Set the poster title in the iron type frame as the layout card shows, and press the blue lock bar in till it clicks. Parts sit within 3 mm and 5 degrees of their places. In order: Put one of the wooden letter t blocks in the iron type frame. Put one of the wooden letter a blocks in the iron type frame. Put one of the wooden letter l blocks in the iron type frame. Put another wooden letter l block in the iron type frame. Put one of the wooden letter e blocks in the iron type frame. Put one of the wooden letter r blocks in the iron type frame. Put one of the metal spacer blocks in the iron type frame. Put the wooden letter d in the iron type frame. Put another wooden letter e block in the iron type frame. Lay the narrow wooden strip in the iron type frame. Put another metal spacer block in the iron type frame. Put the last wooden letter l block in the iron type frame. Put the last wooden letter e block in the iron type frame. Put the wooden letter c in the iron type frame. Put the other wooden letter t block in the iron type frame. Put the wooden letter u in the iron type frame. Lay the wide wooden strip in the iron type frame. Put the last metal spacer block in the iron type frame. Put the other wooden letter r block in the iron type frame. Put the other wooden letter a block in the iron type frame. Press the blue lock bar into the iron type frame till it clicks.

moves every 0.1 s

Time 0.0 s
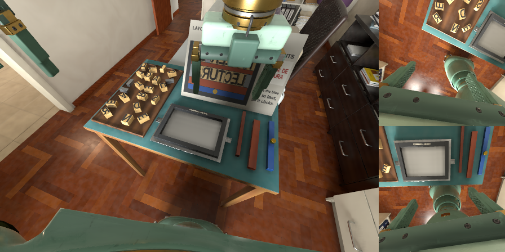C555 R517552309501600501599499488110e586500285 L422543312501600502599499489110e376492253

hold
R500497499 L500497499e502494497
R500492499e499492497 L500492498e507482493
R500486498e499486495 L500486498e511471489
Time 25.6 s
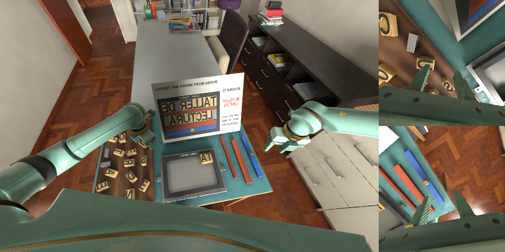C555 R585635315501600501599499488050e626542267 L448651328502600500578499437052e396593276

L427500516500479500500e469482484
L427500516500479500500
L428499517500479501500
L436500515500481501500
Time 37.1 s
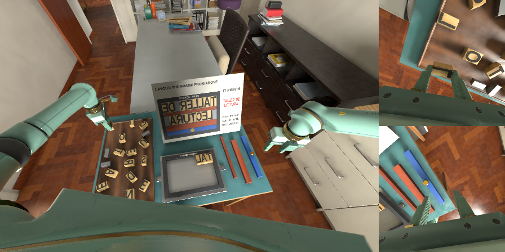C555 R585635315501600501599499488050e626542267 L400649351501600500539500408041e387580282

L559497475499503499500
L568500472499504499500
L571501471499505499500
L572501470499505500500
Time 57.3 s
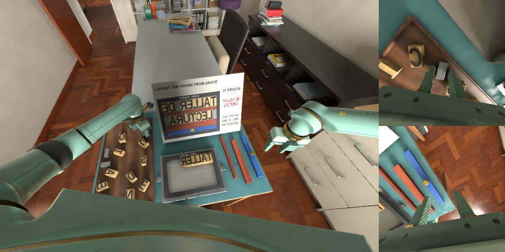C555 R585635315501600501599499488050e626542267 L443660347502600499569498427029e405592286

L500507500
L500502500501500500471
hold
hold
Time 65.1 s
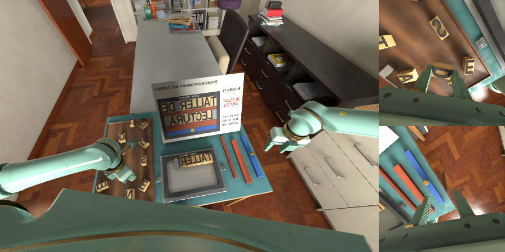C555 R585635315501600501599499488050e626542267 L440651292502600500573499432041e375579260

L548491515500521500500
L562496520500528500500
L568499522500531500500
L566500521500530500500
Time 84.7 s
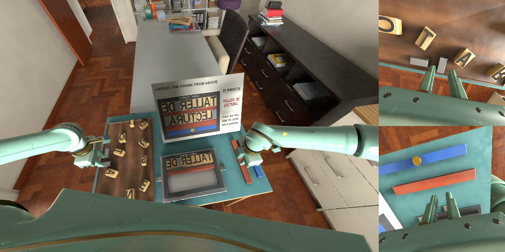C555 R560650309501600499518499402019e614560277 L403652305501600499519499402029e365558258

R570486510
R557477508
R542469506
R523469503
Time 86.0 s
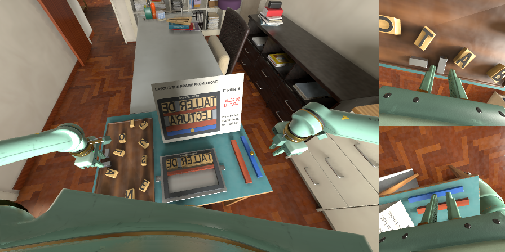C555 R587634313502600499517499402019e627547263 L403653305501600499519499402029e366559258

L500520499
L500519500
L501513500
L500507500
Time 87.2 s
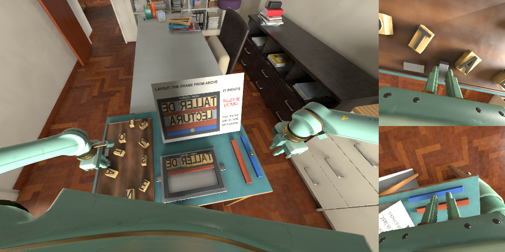C555 R587634313502600499517499402019e627547263 L404659305501600499519498402017e367564258

L504477499500502500500
L515478498500506500500
L530484497500511500500
L549491496500518500500
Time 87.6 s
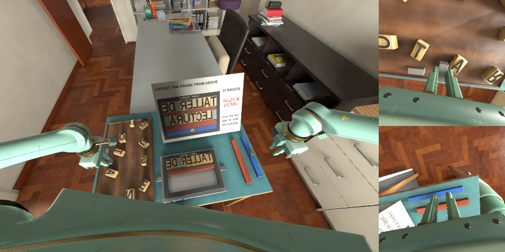C555 R587634313502600499517499402019e627547263 L412651304501600499507499400017e366561259

L564497495500524500500
L573500494500527500500
L576500494500528500500
L576500493500528500500
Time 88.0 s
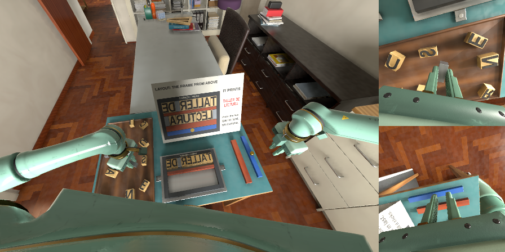C555 R587634313502600499517499402019e627547263 L441651301501600498468498405017e378580265

L576500493500528500500e552546524
L575500492500528499500
L575499492500528499500
L575499493501528500500
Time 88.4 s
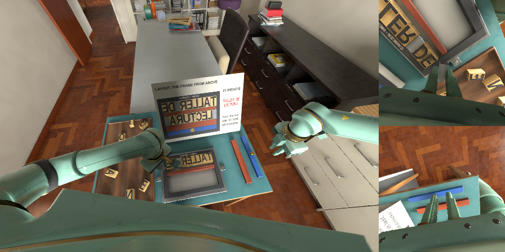C555 R587634313502600499517499402019e627547263 L472651298500600498433498426017e401597276

L576499493500528500500e569520522
L576499493500528499500e570514518
L574498493500528499500e569507514
L570499493501527499500e566501510
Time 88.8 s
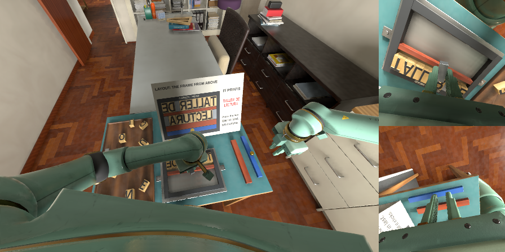C555 R586634313502600499517499402019e627547263 L503651296498600498409498459017e430603284

L564501494500524499500e560497506
L548505495500518499500e545497501
L530507497500511499500
L514507498500505498500
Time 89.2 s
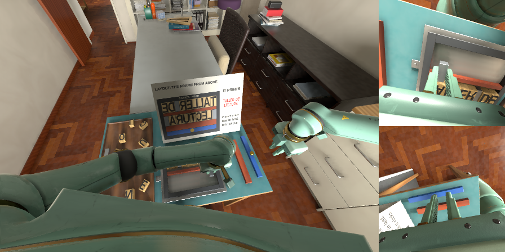C555 R586634313502600499517499402019e627547263 L520653295498600499402498481017e450602286

L504506499
L500504500500500499500
L499501500
hold
hold
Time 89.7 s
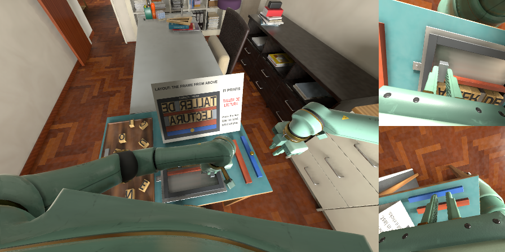C555 R586634313502600499517499402019e627547263 L521654295499600499402499482017e451602285

L499503499
L499506499
L499511499
L499515499
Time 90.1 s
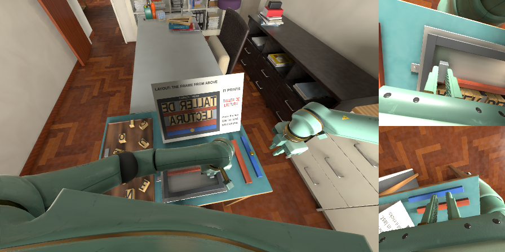C555 R587634313502600499517499402019e627547263 L521657295499600498402499482017e451602284

L499513501
L499508504
L500504508
L500502510
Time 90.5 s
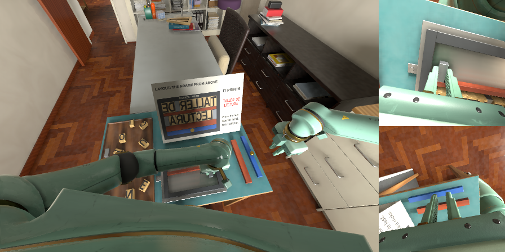C555 R587634313502600499517499402019e627547263 L520661297499600498402499482017e451602284

L500500509
L499499506
hold
hold
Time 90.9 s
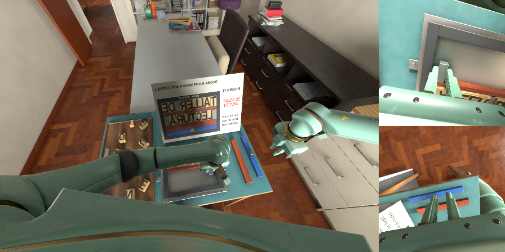C555 R587634313502600499517499402019e627547263 L520661299499600498402499482017e451602285

L500500500
hold
L500500500500500500515
L500500500500500500506
L502499500
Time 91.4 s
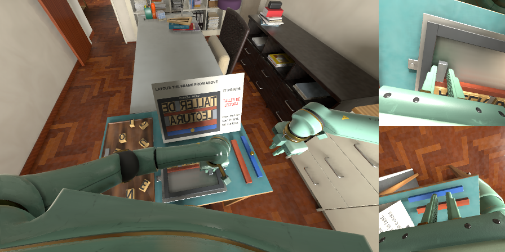C555 R587634313502600499517499402019e628547263 L520661299499600498402499482023e451602285

L502495500
L500490499
L494483499500498500500
L487478498500495500500
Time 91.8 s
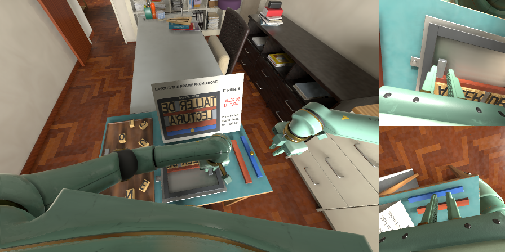C555 R587634313502600499517499402019e627547263 L519656299499600499402499480023e450601286

L470481495500488500500
L452488492500482501500
L436495490500476501500e440507487
L427498490499472501530e431503481
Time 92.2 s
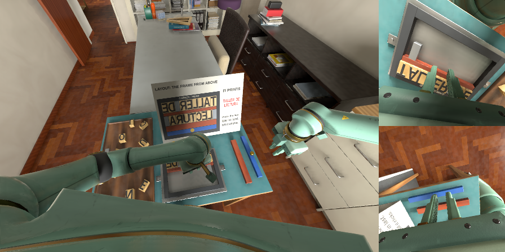C555 R586634313502600499517499402019e627547263 L502651296500600499409499458023e433603284

L422500500499470501500e427495481
L420500514499470501500e428484483
L416501533499470501500e431475486
L414500548500471501500e439469490
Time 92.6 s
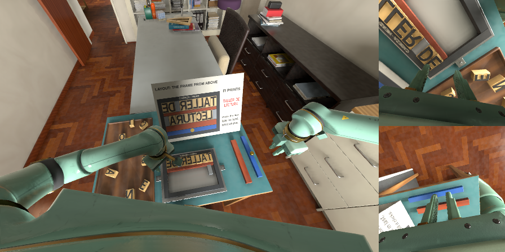C555 R587634313502600499517499402019e627547263 L466651304501600498439499421053e403598277

L412500557500471501500e449467493
L413499561500471501500e462469496
L421499563500471500500e478476502
L432499565501471500500e494486511
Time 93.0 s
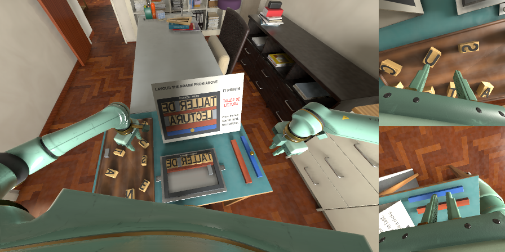C555 R587634313502600499517499402019e628547263 L433651329501600498477498403053e387585276

L451499568501470501500
L470500569501471501500
L484500564500474501500
L491500554501479501500
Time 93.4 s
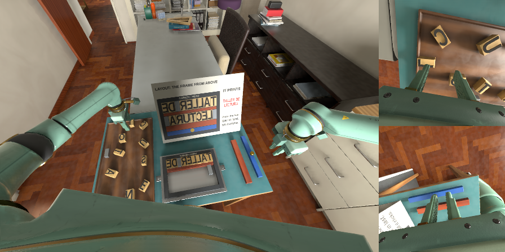C555 R587634312502600499517499402019e627547263 L421651356502600498517497401053e396584288

L496501535501486501500
L498502517501493501500
L500502506
hold
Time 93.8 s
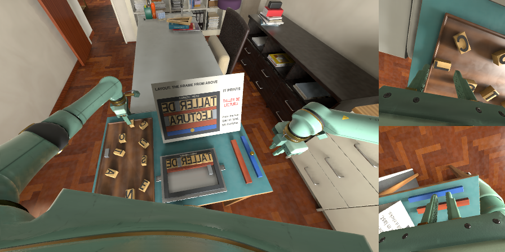C555 R587634313502600499517499402019e627547263 L420652364502600499526498404053e404582296

hold
hold
hold
L501503500
L501507499
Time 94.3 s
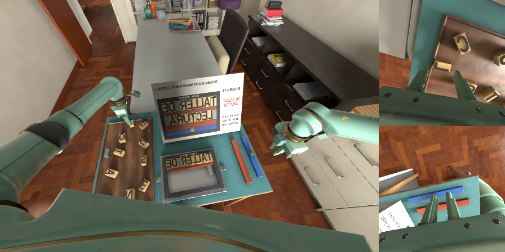C555 R587634313502600499517499402019e627547263 L420652364501600499526499403053e405583296

L501513499
L500517499
L501515500
L501509500
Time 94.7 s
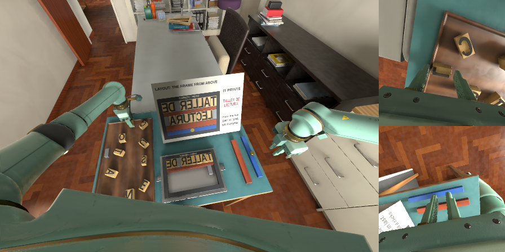C555 R587634313502600499517499402019e627547263 L420658364502600499526498403053e408584296

L500503500
L500500500500500500460
L500500500500500500460
L500500500500500500460
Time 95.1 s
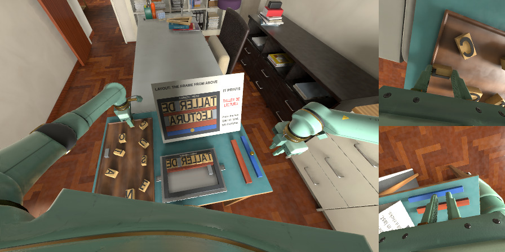C555 R587634313502600499517499402019e627547263 L420659364501600499526498403041e408584297

L500499499501500500490
L500499499500500500490
L499495500500500500490
L500490500
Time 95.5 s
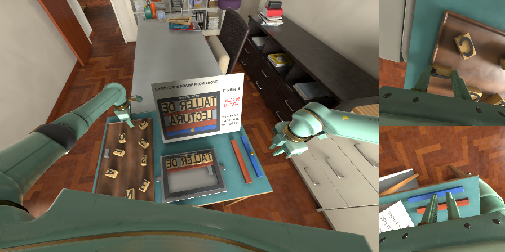C555 R587634313502600499517499402019e627547263 L420659364501600499526499403041e408584296

L501482499500501500500
L503477496500503500500
L512478486500511500500
L523483472500520500500
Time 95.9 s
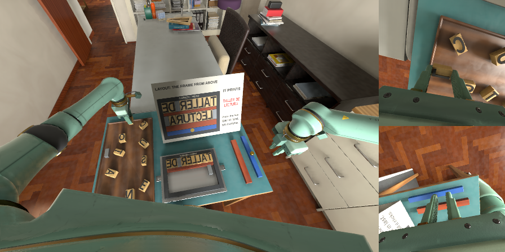C555 R587634313502600499517499402019e627547263 L422651361501600500519499402041e402583294

L538492455499533500500
L550498442498544500500
L558501435498550500500
L560501433499551499500
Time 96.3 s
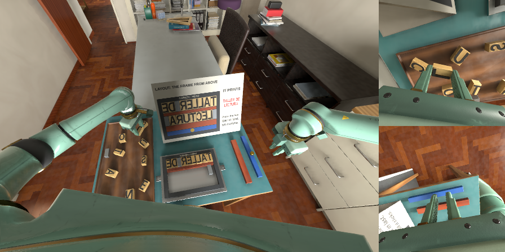C555 R587634313502600499517499402019e627547263 L440648340500600499463499407041e396587285

L560501431499552499500
L559501431498552500500
L559500431498552500500
L558500433499552500500e528520497
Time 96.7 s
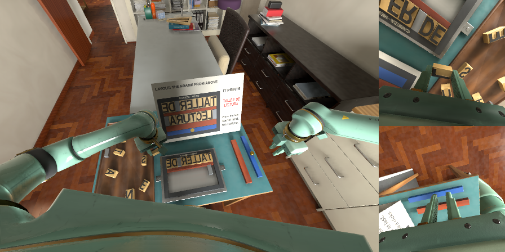C555 R587634313502600499517499402019e627547263 L463648313499600499410498456041e400593282

L557500441499553500500e536521500
L556499454499552500500e542518506
L553499474499551499500e545512513
L550499491500551499500e545505516
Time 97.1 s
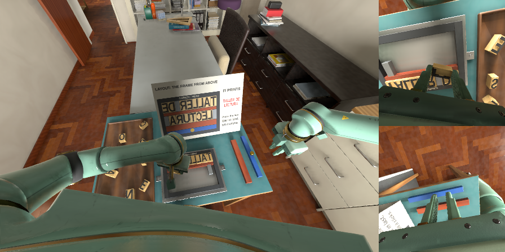C555 R586634313502600499517499402019e627547263 L485648295498600499405498530041e417600284

L548499502500551499500e545501516
L546498505500550499500e544498514
L544499506500549499500e542496512
L539501506500544499500e538495508
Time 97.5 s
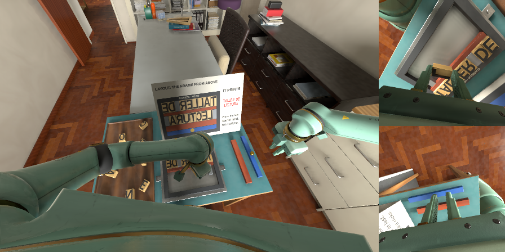C555 R586634313502600499517499402019e627547263 L505648298498600500449498586041e435599290

L529506505500532499500
L518509504500521499500
L508508502500510499500
L503505501
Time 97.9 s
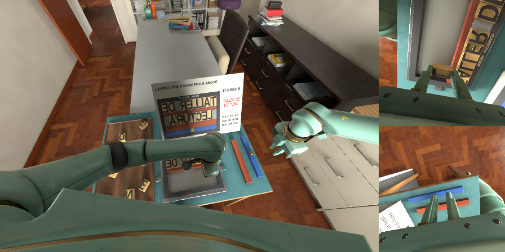C555 R586635313502600499517499402019e627547263 L515651300498600501482499598041e444599291

L500503500500500500500
hold
hold
hold
L499502500
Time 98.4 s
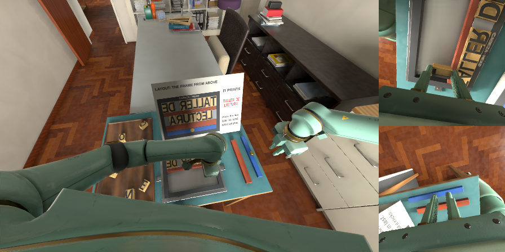C555 R586634313502600499517499402019e627547263 L515652300498600501482499598041e444599291

L499505500
L499511500
L499514500
L502512501
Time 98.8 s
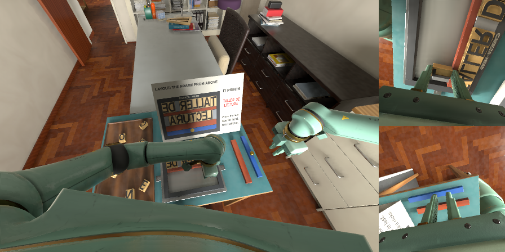C555 R587634313502600499517499402019e627547263 L514656300498600501482499598041e444600289

L505508501
L508504502
L509501503
L508499504
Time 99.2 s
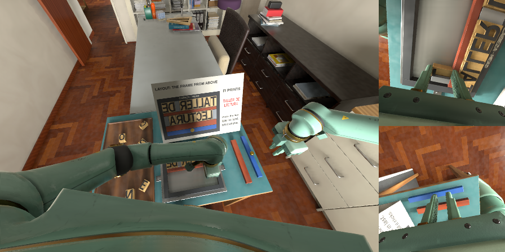C555 R587634313502600499517499402019e627547263 L517659301498600501482499598041e447600289

L506499502
hold
L500500500
hold
hold
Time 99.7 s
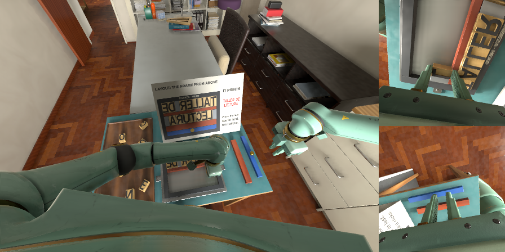C555 R587634313502600499517499402019e627547263 L519659302498600501482499598041e448599289

L500500500500500500514
L500499500500500500506
L500499500
hold
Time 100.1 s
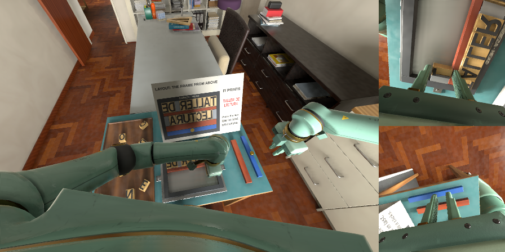C555 R587634313502600499517499402019e627547263 L519659302498600501482499598047e449599289

hold
L500496500
L499491500501499500500
L496485499501495500500
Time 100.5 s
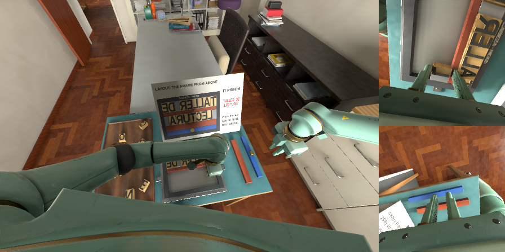C555 R586634313502600499517499402019e627547263 L519657302498600501481498598047e448599290

L490482497500490500500
L479485495500478500500e479504498
L468492492500466500500e469508492
L459498489499456500500e461509487
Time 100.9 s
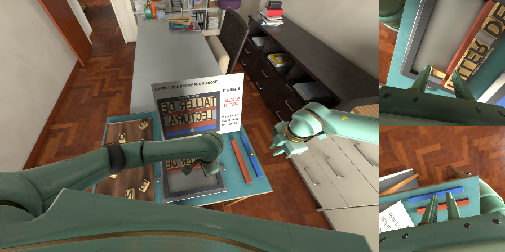C555 R586634313502600499517499402019e627547263 L510651300499600501453498588047e440600289

L454500487499451500506e456508484
L452501487499449501500e455506482
L451501488500449501500e455504480
L451501488500448501500e455501477
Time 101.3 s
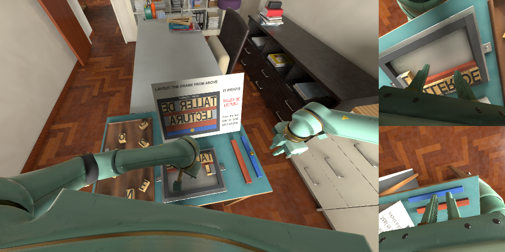C555 R587634313502600499517499402019e627547263 L491651293499600500407499536053e421603282

L451501487499448501500e455498474
L452501487499449501500e457495473
L452501487500449501500e457492471
L452501488500449501500
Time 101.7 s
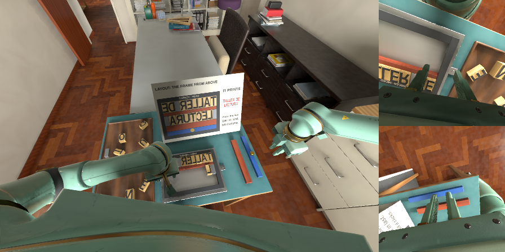C555 R587634313502600499517499402019e627547263 L474651288499600498404499472053e403601270

L453501488500450500500
L457500490500454500500
L464500491500461500500
L476501494499474501500
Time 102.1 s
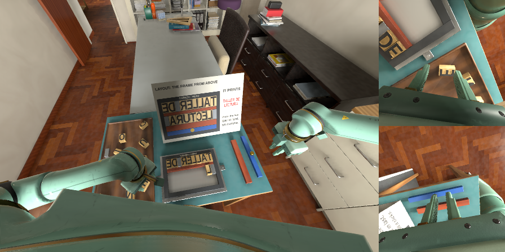C555 R587634313502600499517499402019e628547263 L455651282501600499450499414053e387593259

L487503496499486501500
L495503498
L498502499500499500500
hold
